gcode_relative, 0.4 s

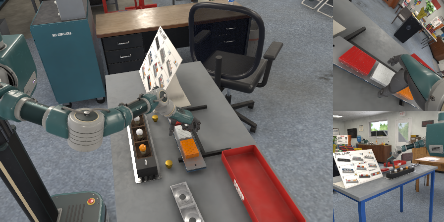R 676 -45 52, 0 0 -100, 99 12 0, 92, tips 15 -7 125, 24 101 125, 7 100 125, -10 40 64, -22 40 58. Base. Camera 569 -887 828, 4 78 -62, 99 -9 -5

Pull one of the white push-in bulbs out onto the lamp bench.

G91 G1 X-17.5 Y8.6 Z39.2 A-0.2 B0.2 C7.2 S66.1
M100 (thumb) 0.0 12.5 0.2
M100 (index) 0.0 -14.8 0.2
M100 (middle) 0.0 -15.5 0.0
M100 (ring) 0.1 -0.1 2.5
